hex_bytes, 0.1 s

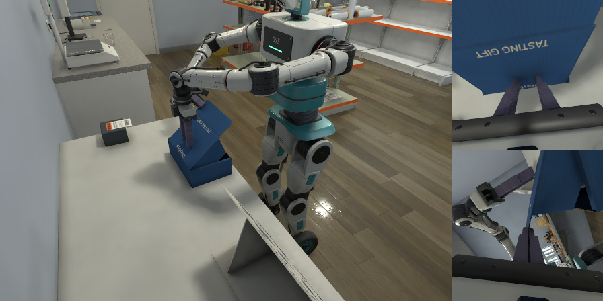R -105 528 1075, 47 0 -88, 53 80 28, 2. L -162 600 916, 0 100 -1, 46 0 -89, 40. Base. Camera 1522, -1 58 81, 100 1 0

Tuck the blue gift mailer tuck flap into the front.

7FB8238027FC807768FFF800800800800800800AF5800800800
